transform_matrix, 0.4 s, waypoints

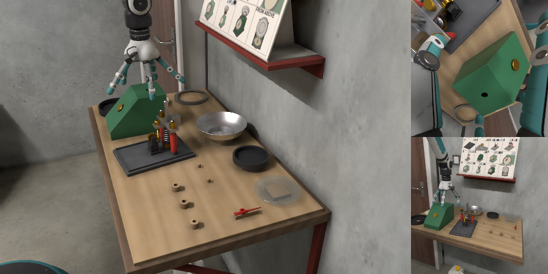R 625 -77 172, 0 0 -100, 18 98 0, 158, tips 0 -89 146, 113 -37 129, 52 72 147, -52 72 147, -113 -37 129. Base. Camera 205 -1087 604, 46 73 -50, 84 -54 -1
matrix: -0.984 0.179 -0.003 0.625 0.179 0.984 -0.001 -0.077 0.002 -0.002 -1.000 0.172; gripper: 0.158; thumb: 0.000 -0.089 0.146; index: 0.113 -0.037 0.129; middle: 0.052 0.072 0.147; ring: -0.052 0.072 0.147; little: -0.113 -0.037 0.129
base: 0.000 0.000 0.000

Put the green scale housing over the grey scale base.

matrix: -0.979 0.205 -0.002 0.645 0.205 0.979 -0.003 -0.028 0.001 -0.003 -1.000 0.170; thumb: 0.000 -0.090 0.146; index: 0.113 -0.036 0.129; middle: 0.053 0.072 0.147
